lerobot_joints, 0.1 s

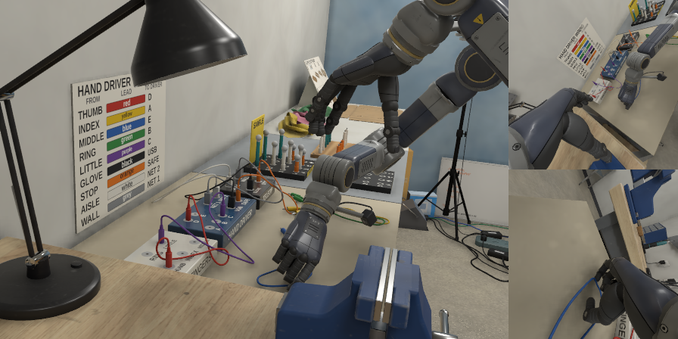R joints 32 41 -83 83 40 -46 -36, 522 0 8, 41 -9 -91, 22 97 0, 20, tips 15 23 109, 17 72 109, 6 44 70, -10 41 62, -21 39 57. L joints 47 78 -49 99 86 -93 -9, 480 168 338, 5 2 -100, -59 81 -2, 96, tips 15 12 123, 21 -106 124, 4 -106 125, -13 -107 122, -28 -104 102. Torso joints 598. Base. Camera 745 901 500, -15 -95 -28, -99 14 6
{"right_j1.pos": 31.9, "right_j2.pos": 41.1, "right_j3.pos": -83.4, "right_j4.pos": 83.5, "right_j5.pos": 39.8, "right_j6.pos": -45.6, "right_j7.pos": -36.2, "right_grip.pos": 21, "right_thumb_x.pos": 15.3, "right_thumb_y.pos": 22.8, "right_thumb_z.pos": 108.5, "right_index_x.pos": 17.0, "right_index_y.pos": 71.9, "right_index_z.pos": 109.1, "right_middle_x.pos": 6.0, "right_middle_y.pos": 44.4, "right_middle_z.pos": 70.4, "right_ring_x.pos": -9.9, "right_ring_y.pos": 40.8, "right_ring_z.pos": 62.2, "right_little_x.pos": -21.1, "right_little_y.pos": 39.4, "right_little_z.pos": 56.6, "left_j1.pos": 47.5, "left_j2.pos": 78.1, "left_j3.pos": -49.4, "left_j4.pos": 99.1, "left_j5.pos": 85.7, "left_j6.pos": -93.4, "left_j7.pos": -9.2, "left_grip.pos": 100, "left_thumb_x.pos": 15.1, "left_thumb_y.pos": 12.0, "left_thumb_z.pos": 123.1, "left_index_x.pos": 21.1, "left_index_y.pos": -105.7, "left_index_z.pos": 124.2, "left_middle_x.pos": 4.0, "left_middle_y.pos": -106.2, "left_middle_z.pos": 125.3, "left_ring_x.pos": -12.5, "left_ring_y.pos": -106.9, "left_ring_z.pos": 121.5, "left_little_x.pos": -28.1, "left_little_y.pos": -104.4, "left_little_z.pos": 102.2, "t1.pos": 598.5, "forward.pos": 0.0, "left.pos": 0.0, "turn_left.pos": 0.0}

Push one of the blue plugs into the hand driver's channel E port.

{"right_j1.pos": 31.9, "right_j2.pos": 41.1, "right_j3.pos": -83.4, "right_j4.pos": 83.5, "right_j5.pos": 39.8, "right_j6.pos": -45.6, "right_j7.pos": -36.2, "right_grip.pos": 34, "right_thumb_x.pos": 14.8, "right_thumb_y.pos": 15.5, "right_thumb_z.pos": 108.3, "right_index_x.pos": 15.9, "right_index_y.pos": 79.0, "right_index_z.pos": 108.8, "right_middle_x.pos": 6.1, "right_middle_y.pos": 44.0, "right_middle_z.pos": 74.6, "right_ring_x.pos": -9.9, "right_ring_y.pos": 40.8, "right_ring_z.pos": 64.0, "right_little_x.pos": -21.0, "right_little_y.pos": 39.4, "right_little_z.pos": 58.6, "left_j1.pos": 47.5, "left_j2.pos": 78.1, "left_j3.pos": -49.4, "left_j4.pos": 99.1, "left_j5.pos": 85.7, "left_j6.pos": -93.4, "left_j7.pos": -9.2, "left_grip.pos": 100, "left_thumb_x.pos": 15.1, "left_thumb_y.pos": 12.0, "left_thumb_z.pos": 123.1, "left_index_x.pos": 21.1, "left_index_y.pos": -105.7, "left_index_z.pos": 124.2, "left_middle_x.pos": 4.0, "left_middle_y.pos": -106.2, "left_middle_z.pos": 125.3, "left_ring_x.pos": -12.5, "left_ring_y.pos": -106.9, "left_ring_z.pos": 121.5, "left_little_x.pos": -28.1, "left_little_y.pos": -104.4, "left_little_z.pos": 102.2, "t1.pos": 598.5, "forward.pos": -0.1, "left.pos": 0.1, "turn_left.pos": 0.0}
